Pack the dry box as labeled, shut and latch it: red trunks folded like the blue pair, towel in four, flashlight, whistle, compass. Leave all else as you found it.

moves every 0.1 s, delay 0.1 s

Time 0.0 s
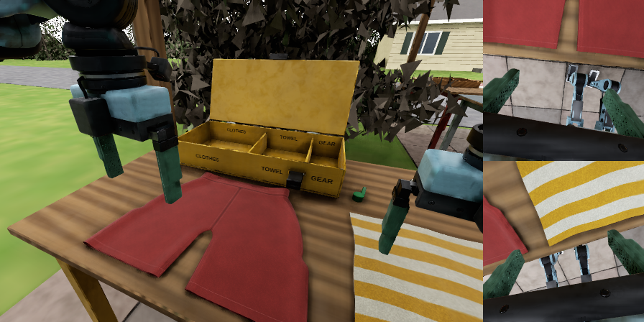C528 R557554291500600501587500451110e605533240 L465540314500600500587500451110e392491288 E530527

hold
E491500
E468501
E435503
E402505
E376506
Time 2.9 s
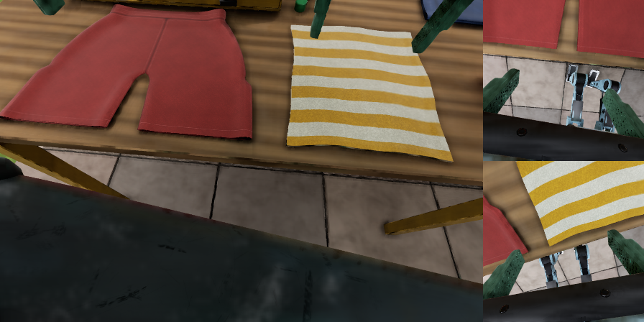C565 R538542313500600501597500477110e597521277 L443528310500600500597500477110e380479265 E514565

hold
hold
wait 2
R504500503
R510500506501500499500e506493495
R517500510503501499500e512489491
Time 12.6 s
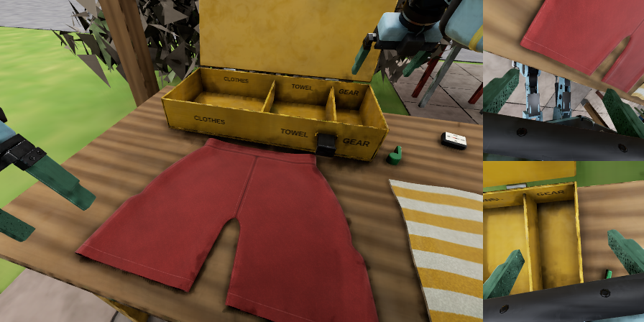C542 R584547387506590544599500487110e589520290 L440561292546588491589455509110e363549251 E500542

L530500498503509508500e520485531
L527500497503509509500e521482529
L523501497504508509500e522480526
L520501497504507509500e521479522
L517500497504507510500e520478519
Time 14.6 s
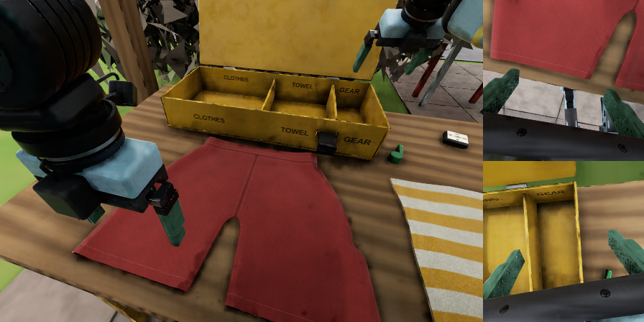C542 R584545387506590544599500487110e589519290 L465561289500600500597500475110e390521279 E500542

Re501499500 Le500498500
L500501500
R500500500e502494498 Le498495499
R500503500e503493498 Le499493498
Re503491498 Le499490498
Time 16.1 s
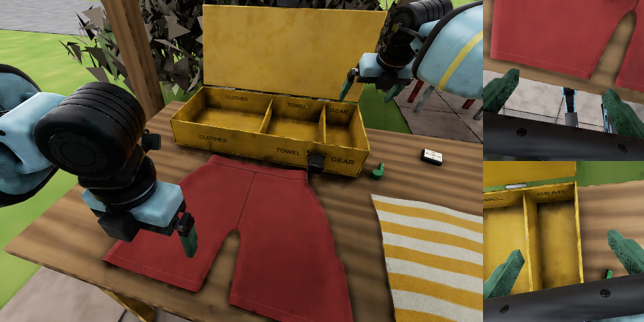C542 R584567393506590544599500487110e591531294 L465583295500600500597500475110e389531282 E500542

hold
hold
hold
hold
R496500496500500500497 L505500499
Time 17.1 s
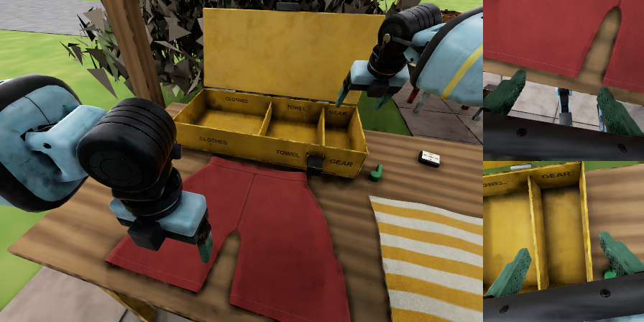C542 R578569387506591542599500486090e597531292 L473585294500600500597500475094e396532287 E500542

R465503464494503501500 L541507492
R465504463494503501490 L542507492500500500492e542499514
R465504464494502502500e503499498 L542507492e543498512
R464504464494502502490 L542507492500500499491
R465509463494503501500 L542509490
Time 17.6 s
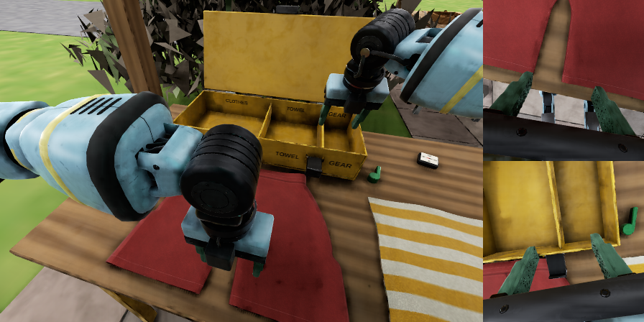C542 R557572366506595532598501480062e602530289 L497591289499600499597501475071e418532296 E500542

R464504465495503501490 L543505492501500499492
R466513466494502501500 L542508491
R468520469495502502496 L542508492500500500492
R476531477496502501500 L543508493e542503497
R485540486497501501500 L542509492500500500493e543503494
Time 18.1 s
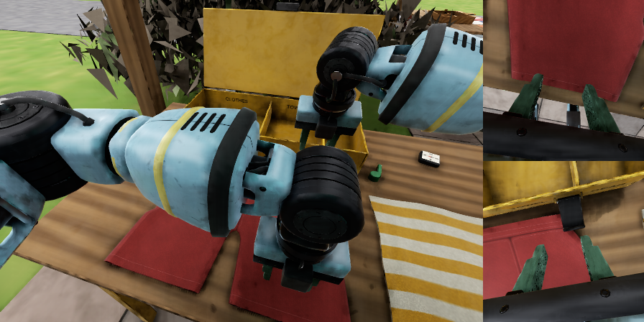C542 R540579348505597523597501475045e600532291 L520594285499600499597501475053e442535298 E500542

R493546495 L540513492e541506492
R498547501 L537518492
R500542503 L524522494
R500533502500500500500 L510524498501500499500
R499522502 L502520499
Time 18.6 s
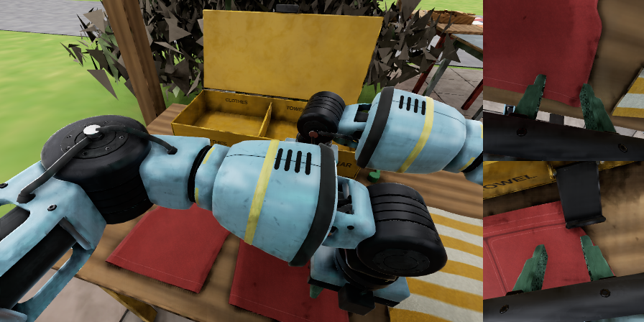C542 R537603347505598521597500475045e598544292 L538604282499600499597501475046e462541295 E500542

R499514501 L501514500
R500507500
L500502500
hold
hold
R501502500 L500501500
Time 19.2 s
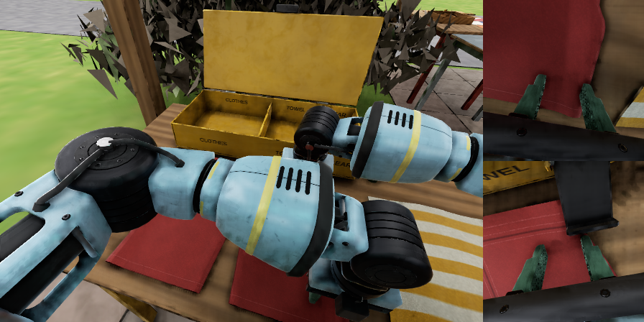C542 R537609347505598521597500475045e597548292 L538609282499600500597501475046e463545294 E500542

R501504501 L500503500
R500505500 L500505500
R500504500 L500505500
R500504500 L500505500
R500504500 L500504500
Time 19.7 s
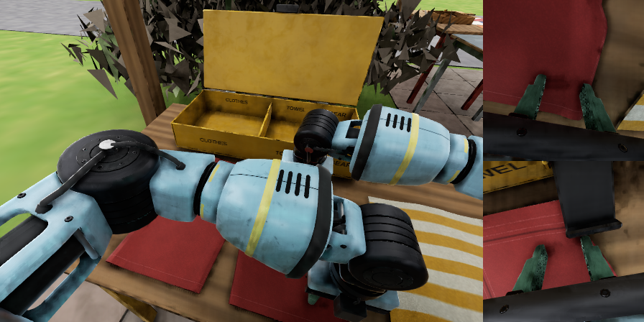C542 R537611347505598521597500475045e598549292 L538611282499600500597501475046e463546294 E500542

R500503500
L500501500
hold
hold
R500501500 L500501500
R500502500 L500502500
R500503500 L500503500
hold
L500503500
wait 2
R499503500500500500493 L499503501500500500492
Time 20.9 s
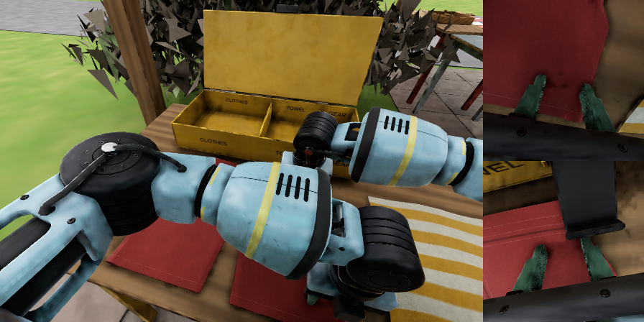C542 R537612347505598521597500475045e597549292 L538612282500600500597500475046e463546295 E500542

R498503500500500500490 L498503501500500500490
R498503501 L497503501500500500495
R498503501499500500491 L497503501499500500490
R497503501 L497503501
R498503501500500500495 L497503501500500500496
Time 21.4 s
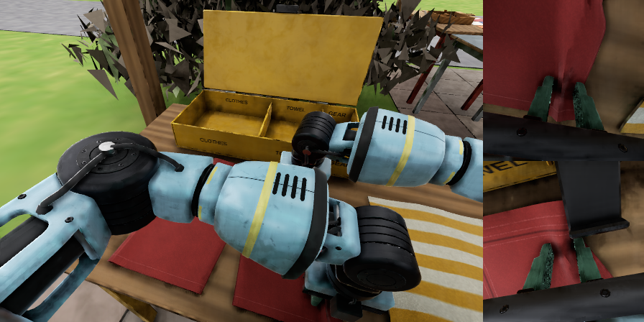C542 R536612348505598521597500475026e597549293 L538612282500600500597500475026e462546295 E500542

R498503501 L497503501
R498503501500500500494 L497503501500500501493
R497503501 L496503501
R497504502500500500495 L497503501500500500494
R497504502 L497503501
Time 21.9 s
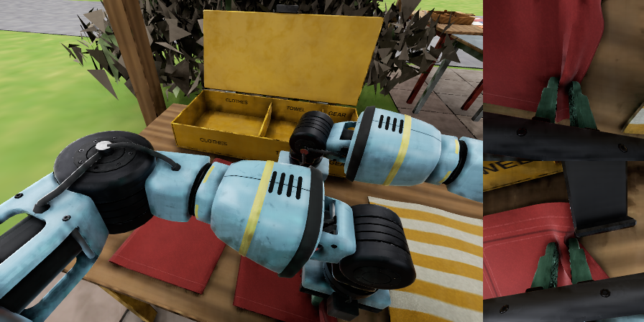C542 R535612348505598521597500475015e596549293 L536612282499600500597501475016e461546295 E500542

R497503501500500500496 L496503501499500500497
R497504501 L496503501
R498504502 L496503501
L496503501500500501500
R498504501
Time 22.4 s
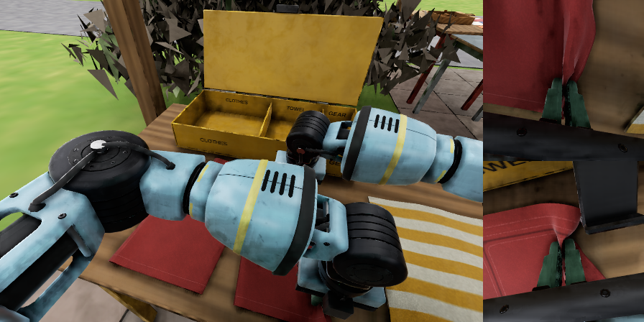C542 R534612348505598521597500475006e594549294 L535612283500600500597500475006e460547296 E500542

R498504501500500500495 L497503500
hold
hold
L499503500
R500503501
R499502501 L498500500e500496501
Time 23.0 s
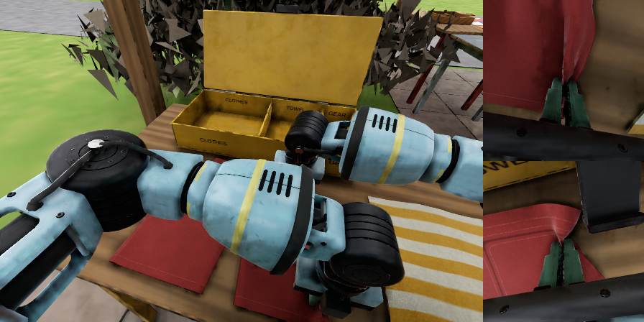C542 R533612348505598521597500475004e594549294 L534612283500600500597500475006e459546296 E500542

R498499501 L497496501
R497495502 L496489501500500500495
R496490502501500500500 L496482501500500499500
R495486502 L494477501
R494483502 L491474502499500499500
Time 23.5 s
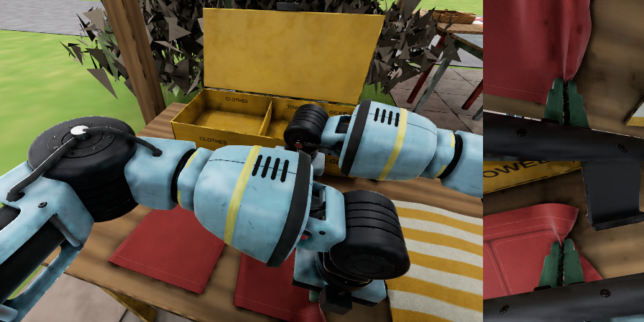C542 R532608348505598521597500474004e593548294 L533605283500600500597500475004e457542296 E500542

R492483502501500500500 L488474503499500498500
R491484502 L485475504499500497500
R490486503502500499500 L482476505499500497500e476487503
R488487504 L480477506499500497500e474487502
R487488504 L480478505499500497500
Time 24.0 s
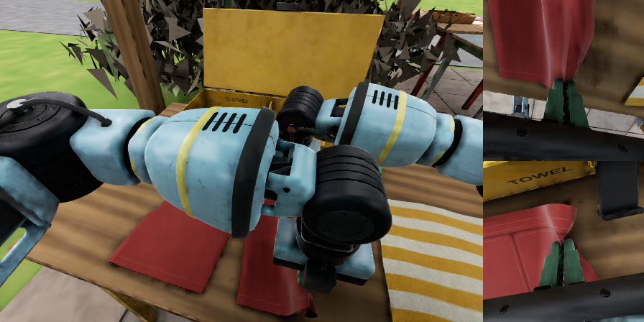C542 R527599349506597523597500475004e590544295 L525592285505600499597495475004e447535298 E500542

R487487504502500500500 L479479505499500497500
R488489503 L478481505499500498500
R487488503502500499500 L478481506499500497500
R486489504502500499500 L477482507499500497500
R486491505502500499500 L475484507498500497500
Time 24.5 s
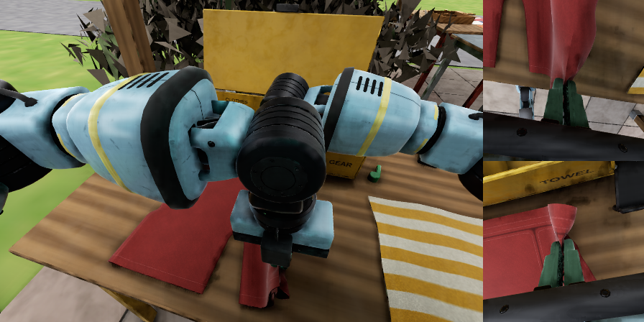C542 R520593351507596526597500474004e583541297 L513581288511599497596489475004e432532298 E500542

R485492505502500500500 L474487507498500496500
R485493504502500500500 L473489507499500496500
R484494504502500499500 L473490507499500496500
R484495504503500499500 L473492507499500496500
R483498505 L472497508498500496500e466504489
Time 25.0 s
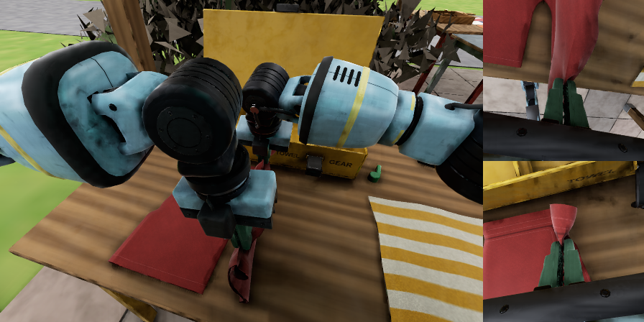C542 R512589353508595529597500474004e575538299 L499575292518598495595481475004e414533295 E500542

R483501505502500500500e483499502 L472501508498500496500
R484504505502499499500 L473506507499500496500
R484505505503499499500 L474509507499500496500
R485509504502500500500 L474513507498500497500
R485508505502500500500 L474512507499500497500
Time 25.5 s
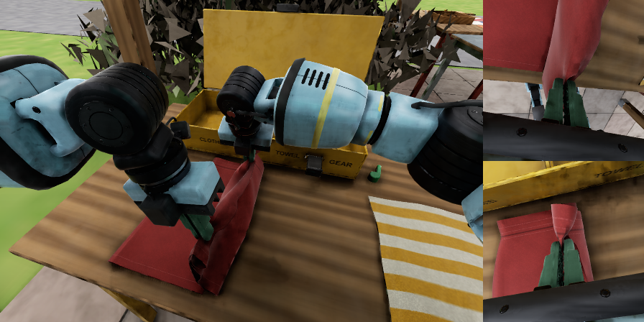C542 R503591356508594533597500475004e566538300 L484577296526596493593473476004e396537288 E500542

R486509504502500500500 L475514506499500496500
R486510504502500499500 L476516506499500496500
R487511504502500499500 L478519506499500497500
R487512504502500500500 L479520505499500497500
R488513504502500500500 L479521505499500497500
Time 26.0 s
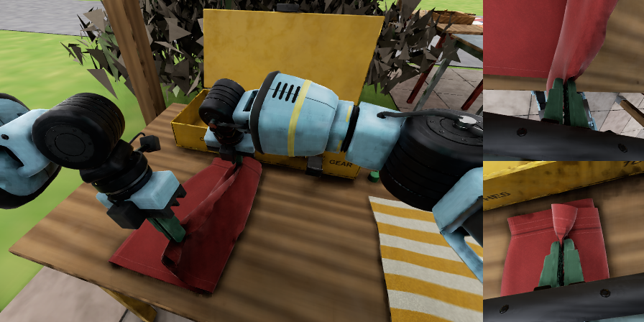C542 R496595358509593535597500475004e557541300 L472585299531595491591467476004e382545278 E500542

R489513503 L480521505
R490511502502500499500 L483519504499500498500
R493509502 L487515504
R495506502 L490511503500499498500
R497504502 L493507502
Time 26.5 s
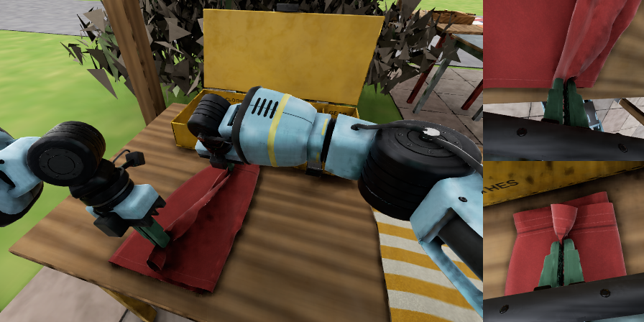C542 R490602359510592538597500474004e551544299 L462596302536593490590463476004e375551270 E500542

R498502501
hold
hold
R500500500501500500500 L498502500
R499501501 L496503500499500499500
R497502501 L493505501499500497500
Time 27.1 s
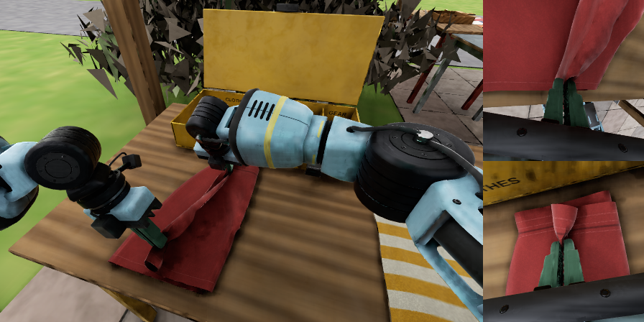C542 R489603359510592538597500474004e549545299 L460597302537593491590462477004e373552268 E500542

R496503501501499500500 L490506502499500496500
R494505502502499499500 L487509503499500496500
R493506502502500499500 L485511503498500495500
R493506502502500499500 L484512503498500494500
R493505502503500500500 L484511503499500494500
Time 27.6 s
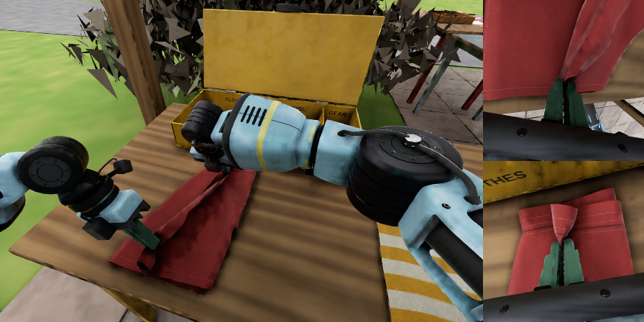C542 R486605360510591540597500475004e546546298 L455601303543590489587456478004e369554262 E500542

R495504502 L486509502499500496500
R496504502502500499500 L489508502499500497500
R497503502 L492506501499500497500
R498502502501500499514 L494504500499501498515
R499501502500500500505 L495501500499501499505
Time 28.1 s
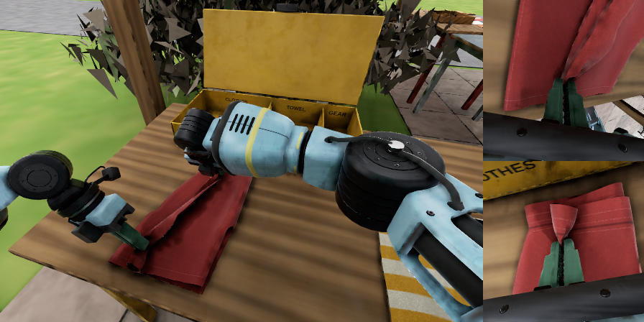C542 R483607360511590543597500475004e543548297 L448606305550585487583448479004e365556256 E500542

R498500502500500500506 L495499501499500500507
R495500501 L495498502
R495500501501500500509 L495498501500500500509
R495500500 L495498501
R496500501500500500508 L495498501500500500508
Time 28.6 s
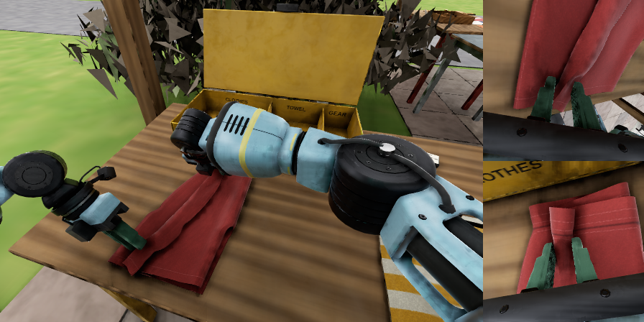C542 R481607361511589543597500475024e540548296 L446606305551585486582447479024e365556255 E500542

R496500501 L496498501e498495499
R495500501500500500508 L496498502500500500508
R495499501 L495498502
R496499501 L495498501
R497500500
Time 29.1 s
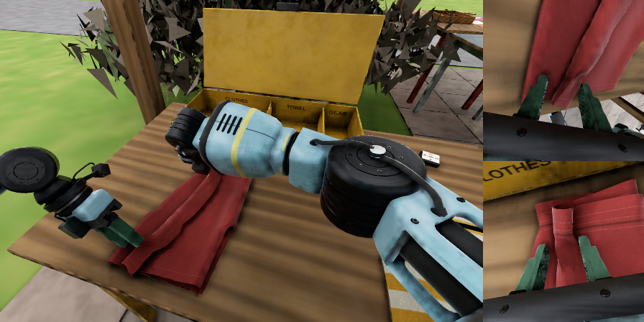C542 R479606361511589543597500475040e537548295 L443604306551585486582447479040e364553254 E500542

hold
hold
hold
R501499500 L501499501501500502500
R501498500500500501504 L502498501501500504504
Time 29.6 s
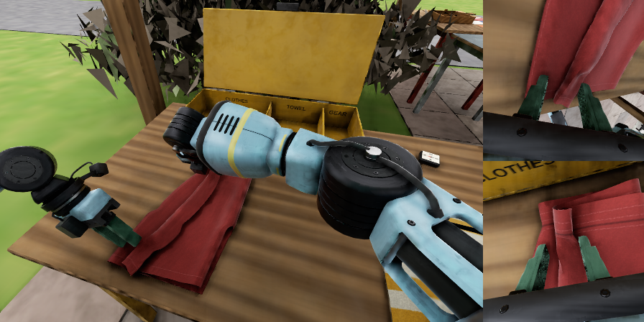C542 R478606361511589543597500475040e536548295 L442604306551585486582448479040e364553254 E500542

R502497499500500502500 L505496501502500507500
R502496498500500503500 L507494500503500510500
R502495497500500504500 L509493500504500513500
R502495497500500504500 L510492500504500515503
R502495496500500505500 L511494500505500516500
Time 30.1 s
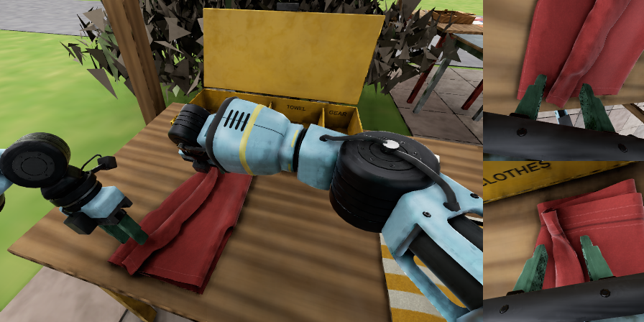C542 R479604360507590544597505475044e540547297 L446601306535593491590464476047e366552259 E500542

R502496496499500506505 L511496500506500517504
R503498495499499507500 L511499500506500517500
R502499494499499508500 L510500500506500516504
R503499495500500508500 L510500499507500516500
R502499495500500508500 L510501499507500515504e525491524
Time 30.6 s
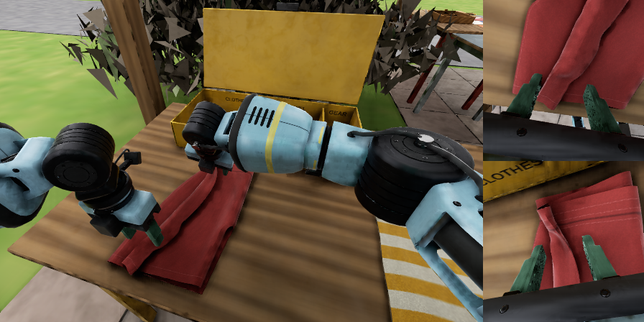C542 R480603358495590543595517475049e550547299 L451600306504600502597496475055e376548272 E500542

R502501495499499508500 L510503499507500515500
R502502495499499508500 L509505499507500515500
R502505497500499508500 L506510499506500512500
R501509498500500507500 L503515499504500508500
R500509499500500505500 L500515499502500505500
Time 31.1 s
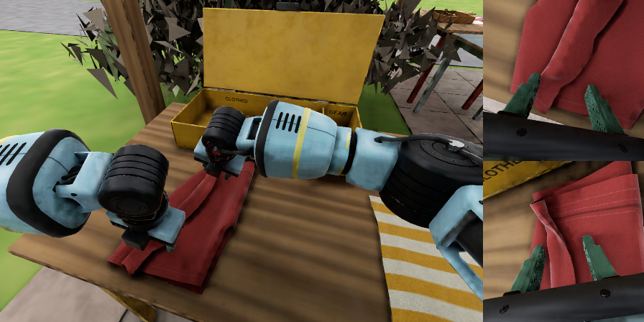C542 R482604356481589542592531476049e561549299 L456603306479597514594524476059e390546284 E500542

R500505500500500503500 L499510500501501503500
R499503500 L498505501
R497501501 L497502501
R494500502 L494500502
R491500502 L491500503
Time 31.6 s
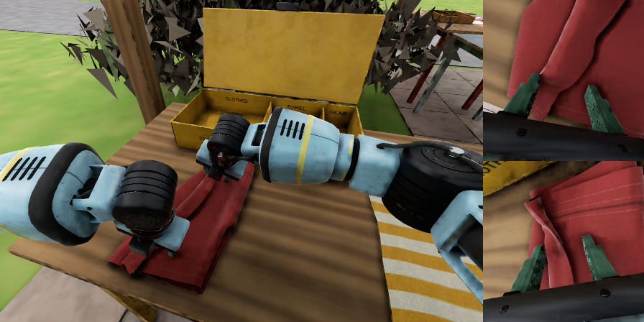C542 R481606356478588542591534476049e563552299 L455607306475596515593528476059e392548285 E500542

R488500503 L488500503
R487500504 L486500503
R486499504 L485499504
R486498504 L484498505
R487497504 L485497505
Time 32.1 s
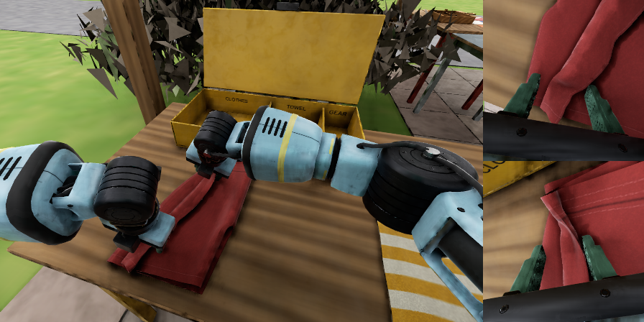C542 R474606357478588542591534476049e555552299 L448606308476596515593527475059e386548281 E500542

R487496503 L485496504
R487495503 L485495504
R488495503501500501500 L485495504e490493491
R488496503501500502500 L485495504
R488497503501500503500 L485497504
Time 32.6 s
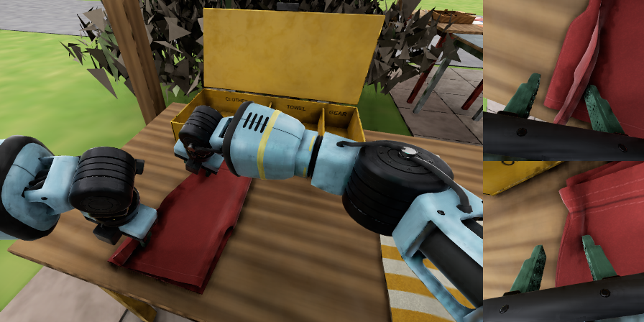C542 R467604359477588543591535476049e547551298 L439604310476596515593528475059e380546276 E500542

R487498503502500504500 L485499504
R487498504503500505500 L485500504
R487499504502500505500 L485500504
R488500503502500505500 L484500504
R488500503502501504500 L484500504
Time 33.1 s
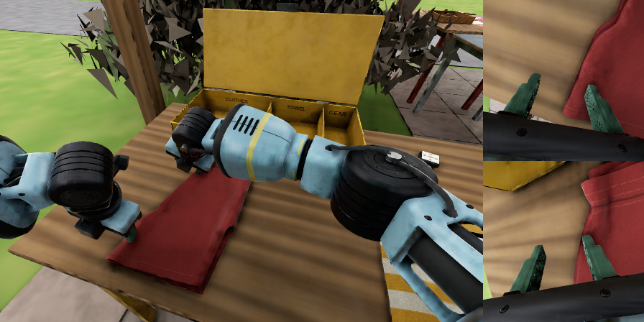C542 R460603361470584545587543477049e543552297 L431604312476596515593527475059e375545271 E500542

R488500504502501504500 L485501504
R488500503502500504500 L487501504
R492500502502500503500 L490501503
R494500501501500502500 L493501502
R496500501 L495500501
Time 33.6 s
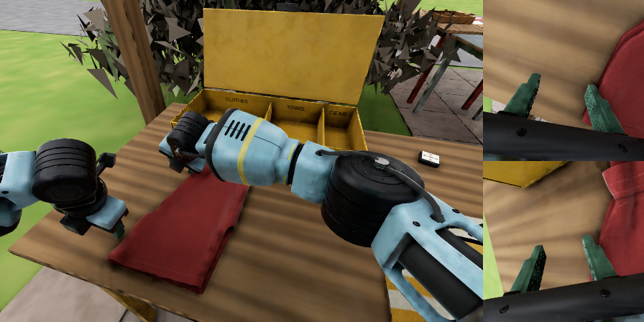C542 R455603363465580548584549478049e540554296 L424604314476596515593527475059e371545266 E500542

R498500501500500501500 L497500500
hold
hold
hold
R501495498500502499503 L500498500500501500500
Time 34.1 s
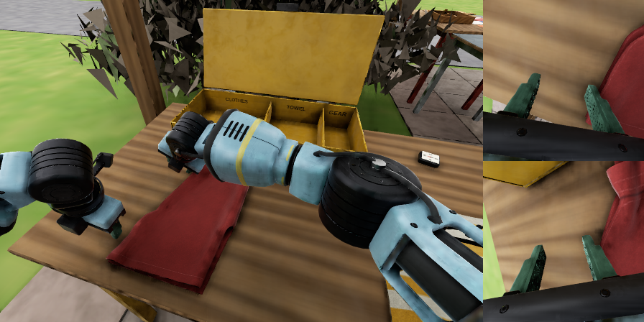C542 R454603363464580548584550478049e539554295 L423604314476596515593528476059e370545265 E500542

R503489496499504498507 L501495500499503499500
R506481493498506497500 L501491500498506498500
R509476490497508497503 L501488501498509497500
R517476483495511498500 L502485500497512496500e496491494
R526480475493514499500 L504484498496514496500e495490494
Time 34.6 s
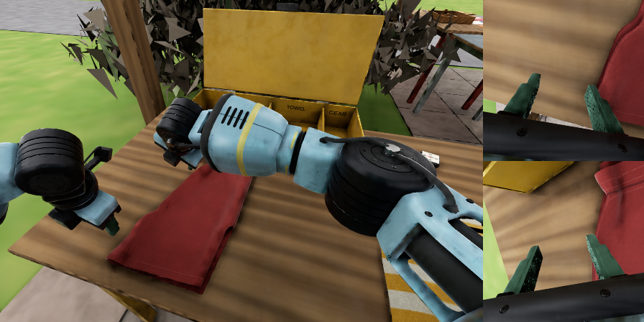C542 R456596360472582549583547470059e540549296 L424601314479597515591525467059e369544264 E500542

R534487471492515500500 L507486497497516496500
R539494468491515501500 L509491495497516497500
R540496469491515502500 L511493495497516497500
R540499468491515502500 L512495495498516497500
R539501468491514502500 L512496495498516498500
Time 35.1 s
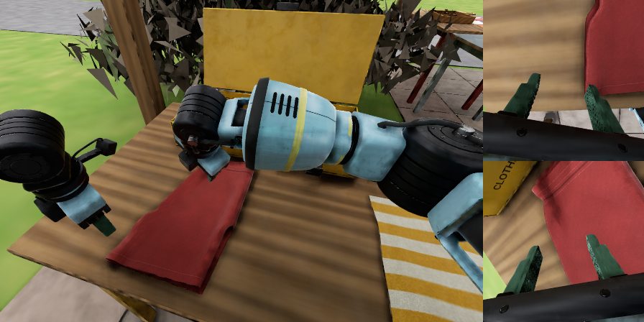C542 R477588343484589542569541440059e558544299 L429594312491599513577515438059e368541262 E500542

R539501468491514503500 L511496493498516498500
R540502468491514503500 L512497493498516498500
R540502467491514502500 L512497493498516498500
R539501467491515502500 L513498493498516497500
R538501468491515503500 L513498493498517497500e502497502
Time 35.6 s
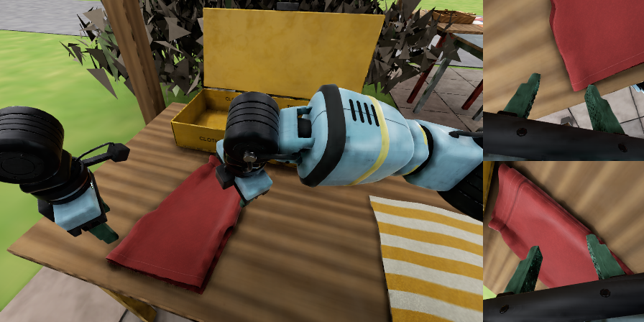C542 R498588326489594532548533419059e578546298 L435592308499599511555510417059e368541262 E500542

R538501468491514503500 L513498493498517498500
R539502468491514503500 L513497493498516498500
R539502467490514503500 L513498492498516498500
R538501468491514503500 L512497493498516498500
R538502468491514503500 L512497493498516497500
